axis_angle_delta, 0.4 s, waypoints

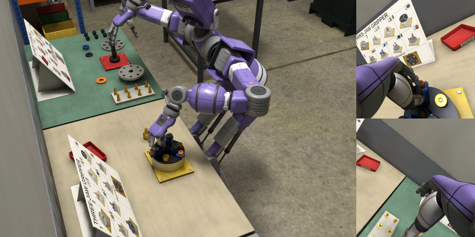R 422 -156 331, 0 0 -100, 100 0 0, 96, tips 15 -12 123, 21 106 124, 4 106 125, -13 107 122. L 482 354 123, 0 -1 -100, -95 -32 0, 17, tips 16 -31 124, 24 -63 125, 5 -63 125, -10 -42 56. Base. Camera 887 1447 1211, -32 -70 -64, -90 43 -2

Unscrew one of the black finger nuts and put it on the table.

right position: 0.0 0.0 0.0; rotation: 0.73 -0.61 0.31 0.1
left position: 0.1 0.1 0.0; rotation: 0.01 0.01 1.00 55.3; gripper: 0.3; thumb: 0.3 -3.3 -1.5; index: -0.3 1.6 -0.6; middle: 0.0 1.7 -0.8; ring: 0.0 0.0 0.0
base: 0.0 0.0 0.0
